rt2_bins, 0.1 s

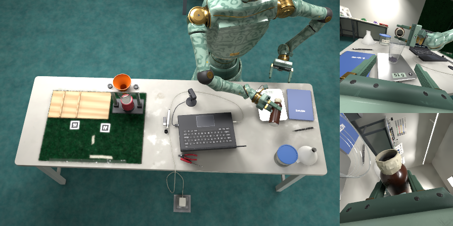R 571 143 157, 73 69 -1, 3 -2 100, 53. L 337 248 100, 89 -44 -9, -44 -90 0, 104. Base. Camera 1234 -589 1801, -42 7 -91, 17 99 0

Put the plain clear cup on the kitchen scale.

0 130 127 127 136 142 128 155 128 128 128 128 128 128 14 128 128 128
